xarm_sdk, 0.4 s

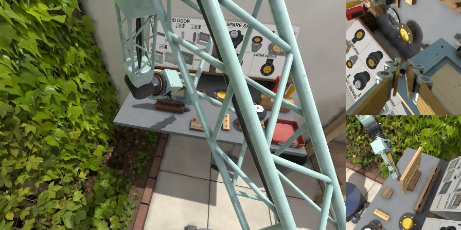R 732 276 1043, 71 -50 -50, 0 71 -71, 11. Camera 56 226 1582, 64 14 -75, 21 -98 0
arm.set_servo_cartesian([731.8, 276.1, 1043.0, -125.2, 29.9, -144.3])
arm.set_gripper_position(55)

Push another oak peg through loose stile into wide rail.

arm.set_servo_cartesian([741.6, 275.0, 1042.8, -125.2, 29.9, -144.3])
arm.set_gripper_position(0)
